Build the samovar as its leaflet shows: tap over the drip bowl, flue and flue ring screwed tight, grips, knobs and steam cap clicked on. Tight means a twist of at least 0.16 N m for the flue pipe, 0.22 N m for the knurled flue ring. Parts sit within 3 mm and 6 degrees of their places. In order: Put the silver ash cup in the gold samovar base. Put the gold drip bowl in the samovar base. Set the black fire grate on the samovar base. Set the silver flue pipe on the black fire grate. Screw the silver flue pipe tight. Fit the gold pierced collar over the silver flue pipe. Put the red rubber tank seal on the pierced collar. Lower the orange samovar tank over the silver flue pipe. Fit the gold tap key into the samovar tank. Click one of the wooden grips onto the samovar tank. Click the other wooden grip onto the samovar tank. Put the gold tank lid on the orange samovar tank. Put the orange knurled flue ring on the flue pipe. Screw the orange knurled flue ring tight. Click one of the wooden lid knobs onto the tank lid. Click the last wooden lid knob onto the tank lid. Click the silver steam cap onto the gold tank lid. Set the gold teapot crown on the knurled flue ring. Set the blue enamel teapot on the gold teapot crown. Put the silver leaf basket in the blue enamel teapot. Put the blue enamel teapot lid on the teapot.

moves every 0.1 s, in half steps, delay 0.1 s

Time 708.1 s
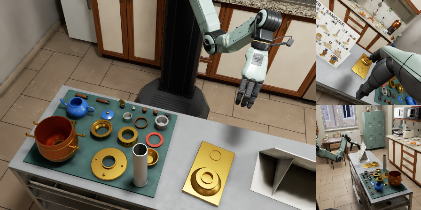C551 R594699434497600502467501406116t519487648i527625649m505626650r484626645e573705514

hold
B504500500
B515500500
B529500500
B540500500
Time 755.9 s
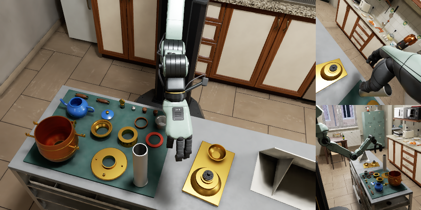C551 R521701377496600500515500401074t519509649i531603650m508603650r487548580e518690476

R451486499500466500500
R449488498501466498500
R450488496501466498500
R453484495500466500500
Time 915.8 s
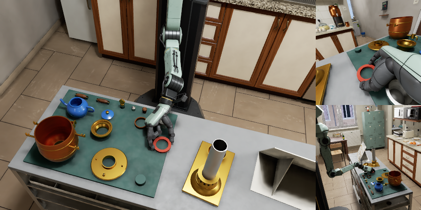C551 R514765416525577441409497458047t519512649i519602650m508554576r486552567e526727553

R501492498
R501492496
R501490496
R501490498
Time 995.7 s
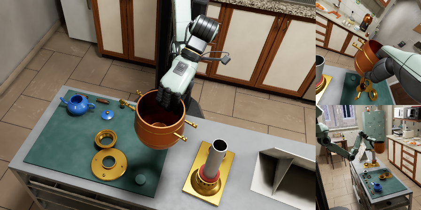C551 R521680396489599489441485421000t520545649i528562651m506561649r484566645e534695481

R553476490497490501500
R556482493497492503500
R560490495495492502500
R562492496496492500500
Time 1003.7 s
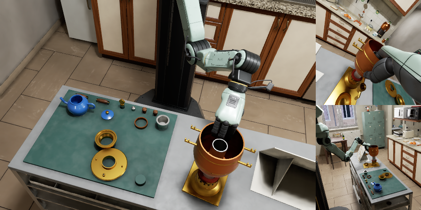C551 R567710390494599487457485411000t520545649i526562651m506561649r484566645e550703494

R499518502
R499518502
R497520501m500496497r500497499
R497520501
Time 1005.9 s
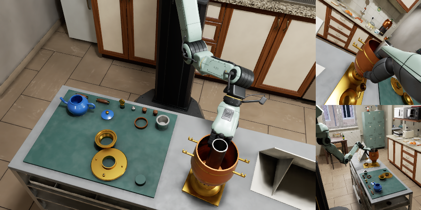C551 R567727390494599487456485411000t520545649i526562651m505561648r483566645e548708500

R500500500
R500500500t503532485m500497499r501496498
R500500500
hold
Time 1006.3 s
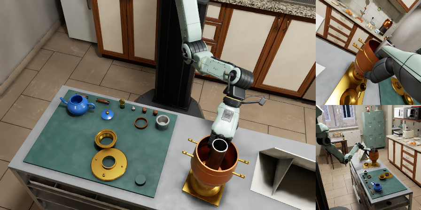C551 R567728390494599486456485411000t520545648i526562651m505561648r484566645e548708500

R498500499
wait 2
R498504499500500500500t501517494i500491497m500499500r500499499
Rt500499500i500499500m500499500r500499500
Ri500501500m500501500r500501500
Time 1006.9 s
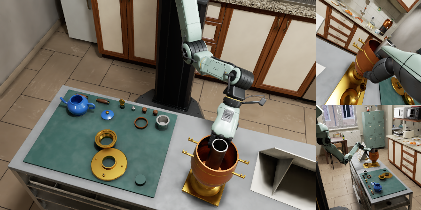C551 R567728390494599487456486411000t520545648i526562651m505561648r484566645e548708500

hold
Rt500501500i500502500m500502500r500502500
Rt500501499i500506501m500503500r500502500
Rt500498499i500507499m500508500r500505500
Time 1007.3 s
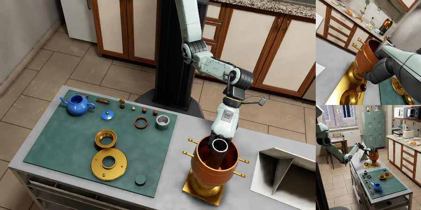C551 R567728389494599486456485411002t520541649i526563651m505561648r484567645e548708500

Rt500494499i500515498m500511500r500508500
Rt500491500i501517497m500513501r500509500
Rt500495501i501509500m501517503r500507500
Rt500500501i501501501m501519504r500505500
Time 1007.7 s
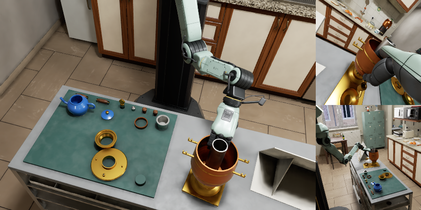C551 R567729391493599486456485411019t520535648i526578649m505566646r484576645e548709501

Rm501520504r500503501
Rt500502500i500497500m501520504
Rm501519503
R497494486m501518503
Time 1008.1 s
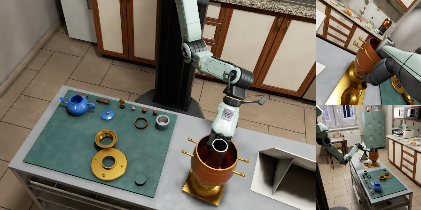C551 R567729391494599486455484412020t520536649i527576650m505572648r484581646e548709501

Rm501518503r500499500
Rm501518503r500498500
Rm501518503
Rr499498499
R497488484
R497482484499496502500m500517502r500498499
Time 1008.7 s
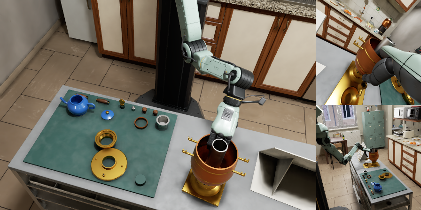C551 R567730392493599486455484412020t520536649i527575650m505576650r483579645e548709501

R497474486497496503500
R497464486495496502500r500499500
R498462489
R499462487497496501500m501516501
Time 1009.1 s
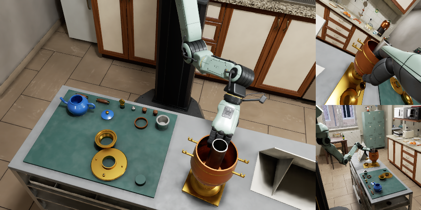C551 R567726391493598483455482413021t520536649i527575650m505578650r484578645e548710502

R497464484497496503500m501514501
R497466484496496505500m501513501
R499466485496496505500
R501466485497496503500m502513501r501500501
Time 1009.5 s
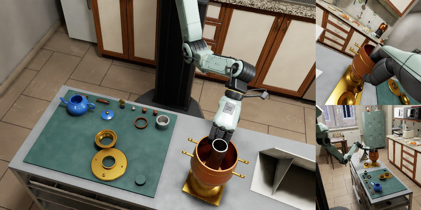C551 R567721391491598480455478413022t520536649i527575650m505578650r483578645e549709501

R502468484497496503500m502512501
R500468483
R499466485499494504500m502512502
R501464487m502511502r500499499
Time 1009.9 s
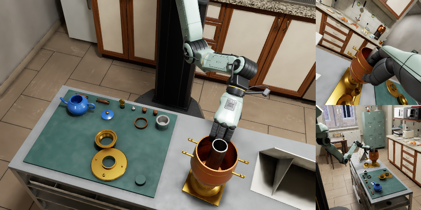C551 R567716391490597477455475414022t520536649i527575650m505578650r484578646e549708501

R502466488
R502466490r499499499
R501466492m501510501
R501468492
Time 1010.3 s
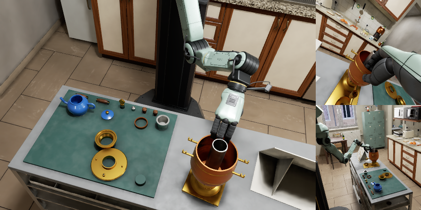C551 R567710390490597476456474414023t520536649i527575650m506580650r484578645e550707499

R501476496m501507501r500499500
R503476497m500505501r500499500
R501480496m500503501
R499486497m500501501
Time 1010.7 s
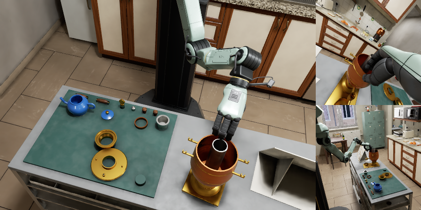C551 R567705390490597477457474413024t520536649i527575650m506582651r483577645e551706497

R498492499m500500501
R497494501m499498500
Rm499497500
Rm499495499
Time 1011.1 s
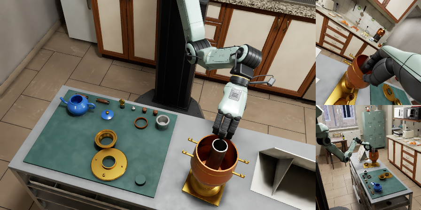C551 R567704390490597477457475413023t520536649i527575650m505581651r483577645e551705496

Rm500495499
hold
hold
R500500500
R501502498
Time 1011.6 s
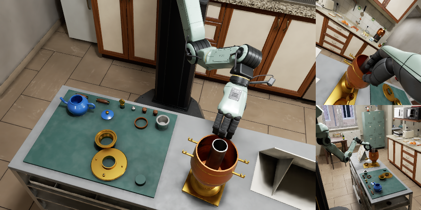C551 R567704390490597477458475413021t520536649i527575650m505576650r483577645e551705496

hold
hold
hold
R500496511
R498494523
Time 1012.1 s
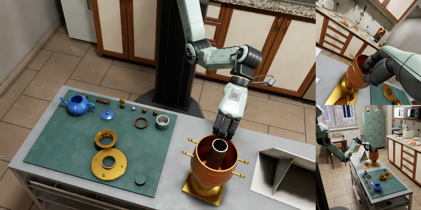C551 R567704390489597477458475413021t520536649i527575650m505576650r483577645e551705496

R491490541
R484488560
R470496568501504496500
R457506569502510494500
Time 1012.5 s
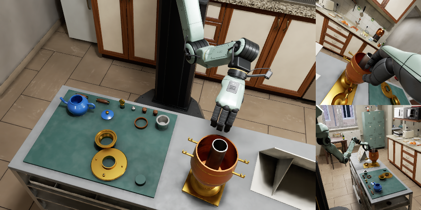C551 R566702399490597477458474413021t520536649i527575650m505576650r483577645e550708501

R442514563505512493500
R431520557505514491500
R428524556506514489500
R425526557505514491500
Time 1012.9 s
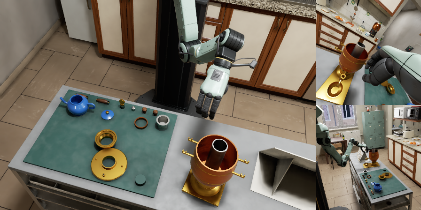C551 R554705413493597479449478417021t520536649i527575650m505576650r483577645e544715510

R423528556505514491500
R424530555505516491500
R423534550503516493500
R424536548501518492500
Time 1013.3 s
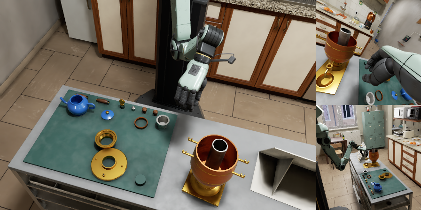C551 R538711426499598482439485422021t520536649i527575650m505576650r483577645e535721520

R422534548498518493500
R422530548498518493500
R421528551498520493500
R420528553496520494500
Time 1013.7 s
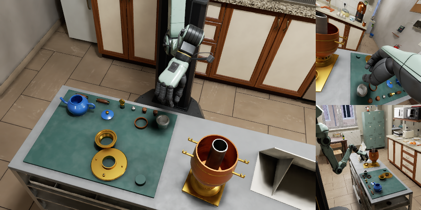C551 R519719438504598481427489432021t520536649i527575650m505576650r483577645e527726537

R423532550496518494500
R425534546498518495500
R422532543498520495500
R422530541498520493500
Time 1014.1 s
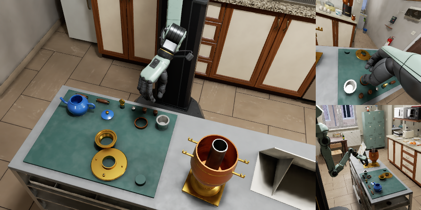C551 R504725447506597478419492442021t520536649i527575650m505576650r483577645e525727549

R425532544498518493500
R428532548498518495500
R428532550498520495500
R427532547498520495500
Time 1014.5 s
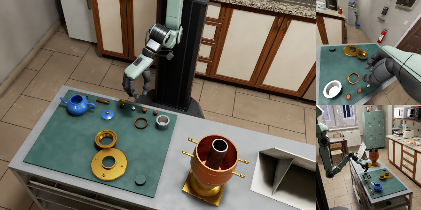C551 R485733459509596475410497456021t520536649i527575650m505576650r483577645e528727560

R431532540498518495500
R439528532498514495500
R455520524499510497500
R470514518500508500500
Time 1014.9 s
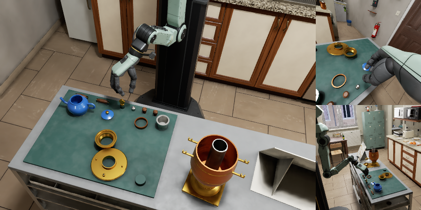C551 R472738466511595472406500466021t520536649i527575650m505576650r483577645e530727563

R483508511500506500500
R492504505
hold
hold
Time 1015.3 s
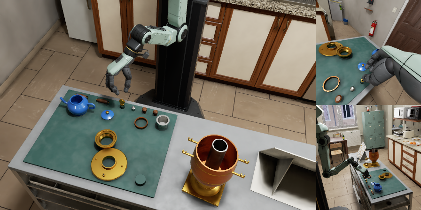C551 R468741469510595471405501470021t520536649i527575650m505576650r483577645e531727563

R500500500
hold
Ri500501500
Rt500495501i500508502m500496497r500499500
Rt499480503i498524504m501483482r501487491
Rt500465501i495537501m502476461r502473471
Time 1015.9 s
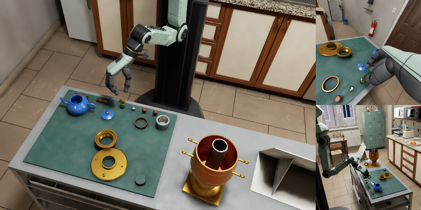C551 R468741469510595471405501470025t520534650i527581651m505573648r483576645e531727563

Rt501462498i494535497m502484454r503473447
Rt501470496i495525495m501495462r502488449
Rt500483497r501501470
Rm500500491r501500490
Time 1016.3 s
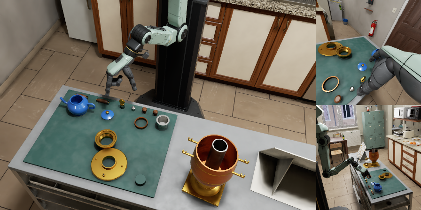C551 R468741469510595471405501470081t520489648i520624649m507553593r487549584e531727563

Rr500500495
Rt500502500i500499500
R500504500t500505501i500495501
R500508500t500508501i500493501
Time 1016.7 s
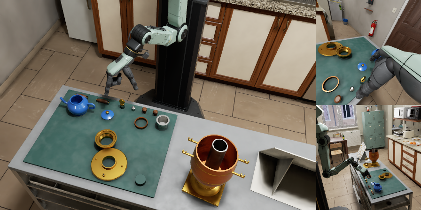C551 R468741469510595471405501470079t520490648i520622649m507552590r487549579e532727563

R500514500t500509501i500491501
R500520500t500510500i500490500
R500526500t500511500i500490500
R503528499t499511500i499490500
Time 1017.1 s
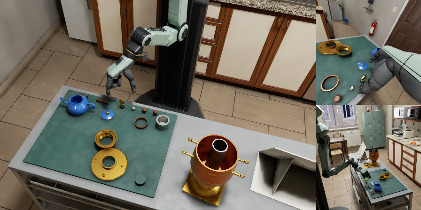C551 R468744469510595471405501470062t520501649i520611650m507552590r487549579e532727564

R502530501t499511500i499490500
R500530500t500511500i500489500
R500528500t500510500i500489500
R499528502t500509500i500489500
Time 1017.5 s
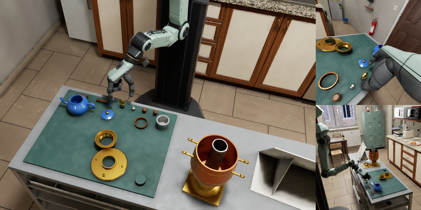C551 R468751469510595471405501470042t519514649i520598650m507552590r487549579e534726567

R499528502t500509500i500490500
R500526500t500508500i500495500
R500524500t500503500i500496500
R500522500t501503500
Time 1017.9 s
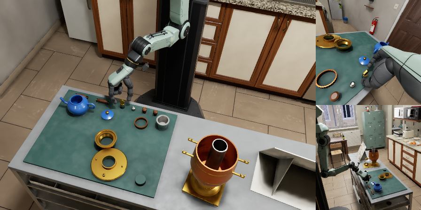C551 R468757469510595471405501470027t519525649i520588650m508552590r487549579e535726568

R500518500t501505499i501492499m500500499
R498514499t500501500i500499500m501500500
R499506497
R501502498m500500501
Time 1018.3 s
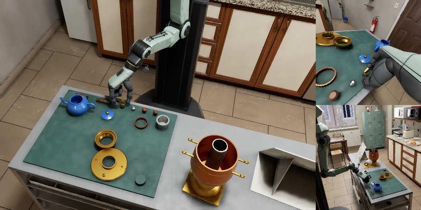C551 R468761469510595471405501470023t520527649i520585650m508552589r487549579e535726569

hold
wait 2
R499502502t500505500i500497500
R501502503i500495500
R502504501t500502500i500499500
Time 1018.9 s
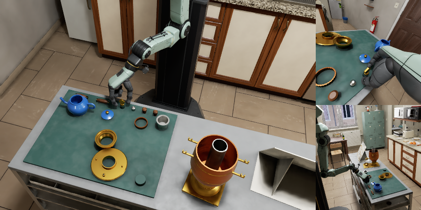C551 R468761469510595471405501470019t520530649i520584650m508552590r487549579e536726570

R500506500t501508498i501492498m500500498r500500499
Rt500501500i500498500m500501500r500500501
R500502500t500505499i500495499m500500499r500500499
Rt500509498i501491498m500500497r500500497
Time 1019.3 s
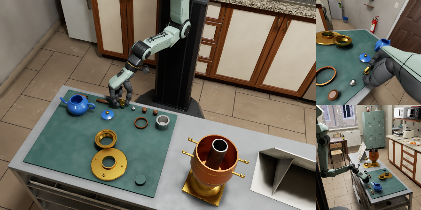C551 R468762469510595471405501470014t520533648i521580650m508552589r487549579e536726570

Rt500498500i500501500m500500501r500500501
Rr500500502
Rt500493502i499507502r500500502
Ri499502501
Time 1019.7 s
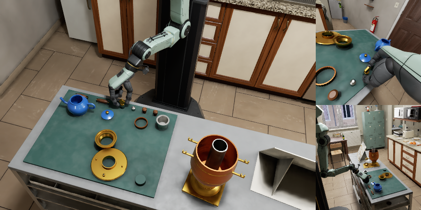C551 R468762469510595471405501470014t520533648i521580649m508552590r487549580e536726570

Rt500499500
R503502499t500504500i500498500
Rt500507500i501495500
Ri501494500
Rt500505500i501494500
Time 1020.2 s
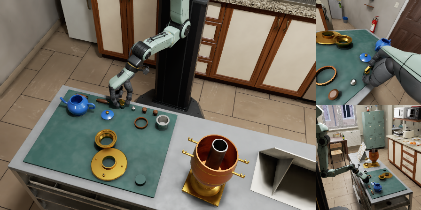C551 R468763469510595471405501470011t520536649i521578650m508552590r487549580e536726570

Rt499505500i500494500
Rt500505500i500499500
Rt500503499i500496499m500500499
Rt501507497i501491497m500500497r500500498
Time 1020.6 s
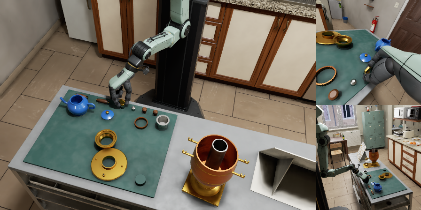C551 R468762469510595471405501470006t519539650i521575651m508552590r487549580e536726570

Rt501511496i502486496m500499496r500500496
Rt501512496i502486496m500500496
Rt501512497m500500496r500500496
Rm500500496r500500497
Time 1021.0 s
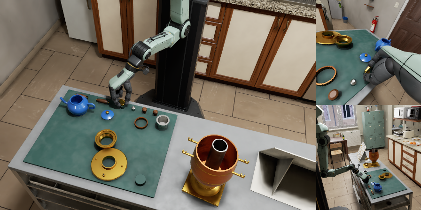C551 R468763469510595471405501470004t519540648i521574650m508552586r487549576e536726570

Rm500500496r500500497
Rm500500496r500501497
hold
Rm500500496r500501497
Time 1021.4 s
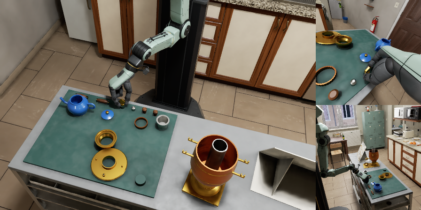C551 R468763469510595471405501470004t519540649i521574650m508553581r487549572e536726570

R500496500
R500492500m500501497r500501497
R500486500
R500484500
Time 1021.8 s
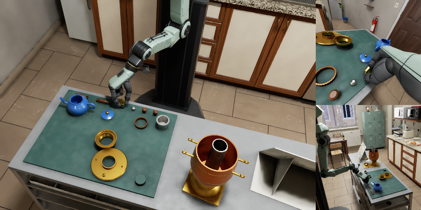C551 R468762469510595471405501470005t519540649i521573650m508553577r487550569e536726570

R498484499t502512496m500501499r500501499
R498482499
R500482500
R500484500
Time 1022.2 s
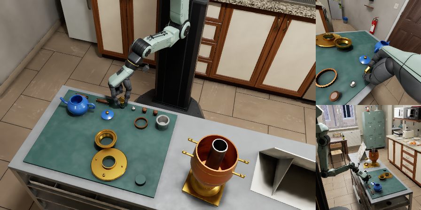C551 R468758469510595471405501470005t519540648i521573650m508554576r487551567e535726569

R501484498
R501484498
R500488500
R500492500
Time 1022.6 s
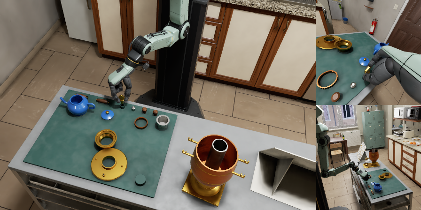C551 R468755468510595471405501470005t519540648i521573650m508554576r487552567e534726568

hold
hold
hold
R505496498
R513492494
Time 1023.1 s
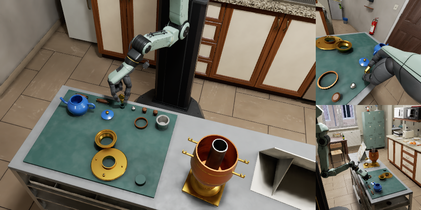C551 R468754468510595471405501470005t519540648i521573650m508554576r487552567e534726568

R522484487
R531474480
R544466474
R554460469
